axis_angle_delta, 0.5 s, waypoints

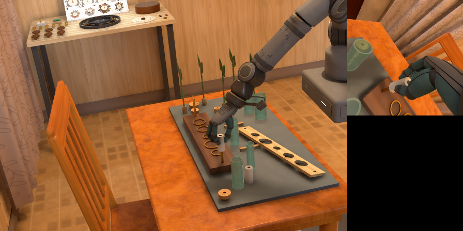R 530 198 120, 6 -5 -100, 96 26 4, 12, tips 14 27 104, 18 51 105, 3 53 105. Base. Camera 752 1483 845, -6 -90 -43, -99 12 -11

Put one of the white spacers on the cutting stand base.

position: 0.0 -0.1 -2.9; rotation: -0.58 -0.79 0.20 0.1; gripper: 0.0; thumb: 0.1 1.7 -0.6; index: -0.1 -1.0 -0.4; middle: 0.1 -0.8 -0.3
base: 0.0 0.0 0.0
